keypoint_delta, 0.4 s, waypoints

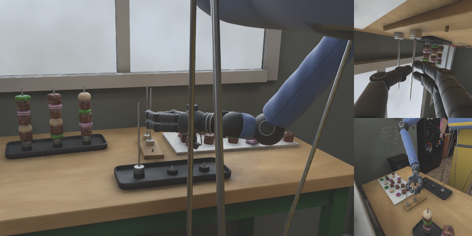R -70 307 1143, -89 5 45, -45 0 -89, 1, tips 0 -13 176, 15 10 178, -15 10 177. Camera 414, 0 26 97, 100 -2 0

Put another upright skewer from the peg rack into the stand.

R500496500499500496503500504t500507497i500494498m500496498
